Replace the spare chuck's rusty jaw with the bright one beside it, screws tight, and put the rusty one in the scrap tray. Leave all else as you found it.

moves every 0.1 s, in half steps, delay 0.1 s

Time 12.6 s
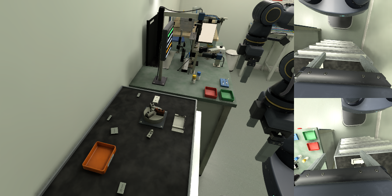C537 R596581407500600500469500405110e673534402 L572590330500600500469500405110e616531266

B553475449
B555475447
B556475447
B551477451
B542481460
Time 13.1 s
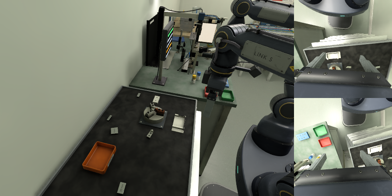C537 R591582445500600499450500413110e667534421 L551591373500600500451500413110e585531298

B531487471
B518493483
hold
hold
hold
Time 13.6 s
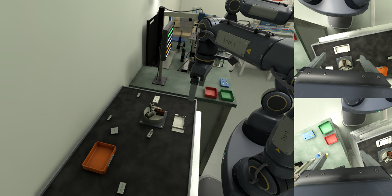C537 R592581451500600500447500415110e666533426 L549590381500600500447500415110e577531308

L498502501
hold
hold
hold
hold
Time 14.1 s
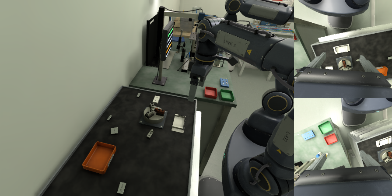C537 R592581451500600500447500415110e665534427 L549591382500600500447500415110e577531309

hold
hold
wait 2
R471506468484494506460 L498528500500528500460
R441512439467488514460 L494556500500558500460
R428514426463486517460 L491568502500570500460
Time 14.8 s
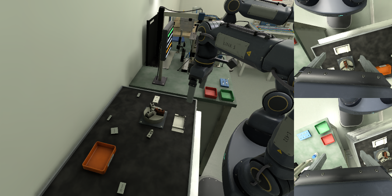C537 R586583445496599488451488414110e662534429 L548596382500600500431500427110e576532309

R431512424462486519500 L494566500500570500500
R431512424460484519500 L496566501502568500500
R430510426460484519460 L496566501502570500460
R430510426460486519460 L494566500500570500460
R432510427460486519460 L494568500500570500460
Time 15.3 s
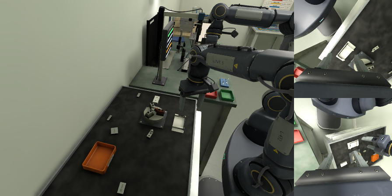C537 R567586426485587454467451419053e652536435 L546615383500600500401500484057e572533313

R432510427460486519467 L494566500502570500500
R437506432463488517500 L494562500502564500500
R460504455476492512500 L498538500500542502500
R486500482 L500514498
hold
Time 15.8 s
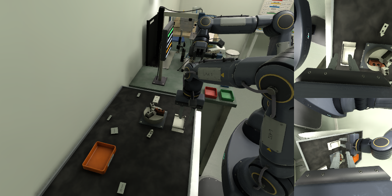C537 R554588413481571432481430432020e643539441 L545627383500600500404500528032e567534316

hold
hold
L500498500
hold
hold
hold
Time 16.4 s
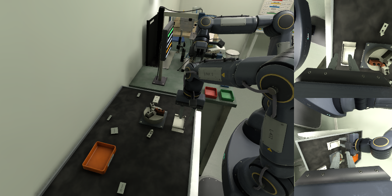C537 R554588413481571432481430432020e643539441 L545627383500600500404500527032e567534316

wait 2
L501526496500500500488
L502552492
L501558494
L501542496
L501526496
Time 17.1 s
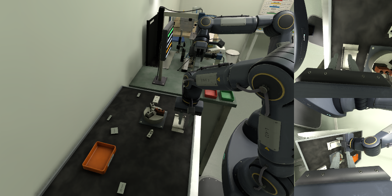C537 R554588413481571432481430432020e643539441 L545638382500600499404500527020e564536320

L500508498502500500500
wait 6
L502498499
hold
hold
hold
L500498498500500500480
hold
hold
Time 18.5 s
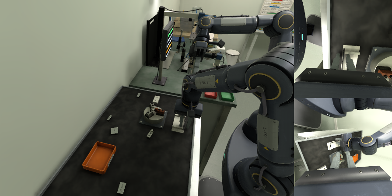C537 R554588413481571432481430432020e643539441 L545639382500600500404500527020e564536320

hold
hold
hold
R499504489 L503488497
R494514474 L501468494
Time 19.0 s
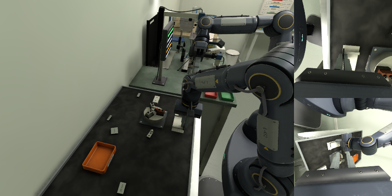C537 R554588413480571432481430432020e643539441 L545638382500600500404500527003e564536320

R492520461 L501454496511500497500
R489522456 L501452496531500491500
R488522458 L501458494545500487500
R488522458 L501460494552500484500
R490522458 L501460494552500484500
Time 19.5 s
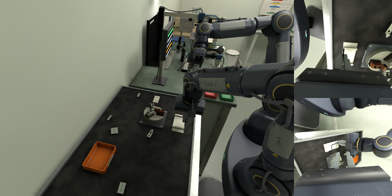C537 R551594403481571432481430432020e640539441 L545628381507597523404500527003e571534303

R490522458 L500458494552500484500
R490522460 L500458492552500484500
R490522460498500500500 L500458492551500486500
R492526461 L500464494542500490500
R492534461
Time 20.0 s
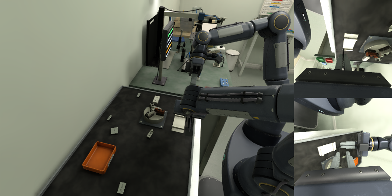C537 R548600393481571432480429432020e634540440 L544617380518575564404500527003e580534292

R491536463 L502494500
R492538461
R492534465
R493530469 L502500499502500500500
R496518483
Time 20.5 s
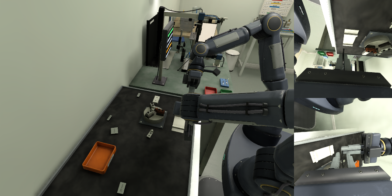C537 R545610382481571432481429432020e628542440 L544616379519571568404500527003e581534292

hold
R502500499 L502498500
hold
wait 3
R504496499
hold
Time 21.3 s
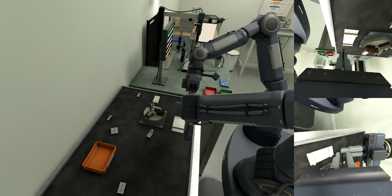C537 R545612381481571432480429432020e627542440 L544616380519570568404500527003e581534292

hold
hold
R502500500500500500480
hold
hold
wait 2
